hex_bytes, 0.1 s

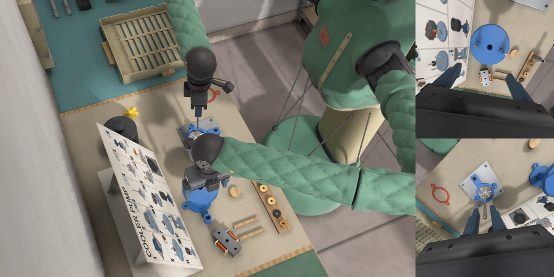R 24 1120 810, 0 100 0, 0 0 -100, 24. L 47 1127 542, 0 100 0, 92 0 39, 100. Base. Camera 1306, 4 85 53, 100 -5 0

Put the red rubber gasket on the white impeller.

80E7BF7408067CB81BC74800800800800800800185800800800
